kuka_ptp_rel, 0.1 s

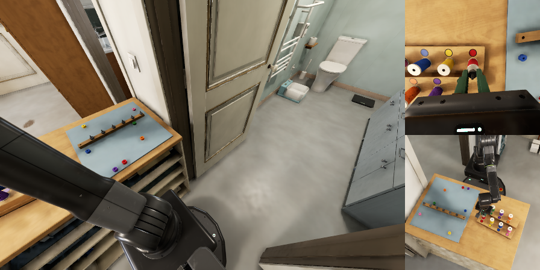R joints -29 38 70 0 72 32, 573 216 104, 0 0 -100, -5 -100 0, 17. Torso joints 396. Base. Head -45 48. Camera -113 -55 576, 47 -47 -74, -71 -71 0

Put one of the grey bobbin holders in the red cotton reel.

PTP_REL {A1 0.03, A2 0.10, A3 0.16, A4 0.00, A5 -0.25, A6 -0.03}
GRIP(0.3)
